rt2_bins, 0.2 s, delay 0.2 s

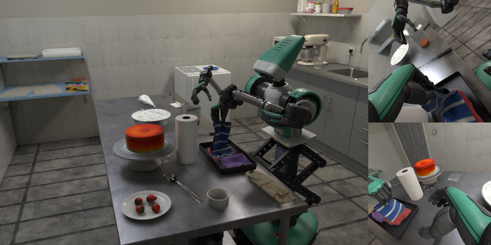R 430 -224 1068, -9 76 -64, 99 12 1, 66, tips 15 6 124, 21 88 125, 4 87 125, -12 88 122, -28 89 109. L 436 39 1014, 0 0 -100, 0 100 0, 0, tips 15 -39 125, 24 -50 126, 4 -48 125, -12 -47 122, -28 -49 109. Base. Camera 1143 1488 1594, -30 -89 -34, -94 33 -1

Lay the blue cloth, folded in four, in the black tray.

0 128 128 128 128 128 128 80 128 128 128 128 128 128 128 128 128 128 128 128 128 128 128 128 122 121 128 128 128 255 128 128 128 128 128 128 128 128 128 128 128 128 128 128 128 128 128 128
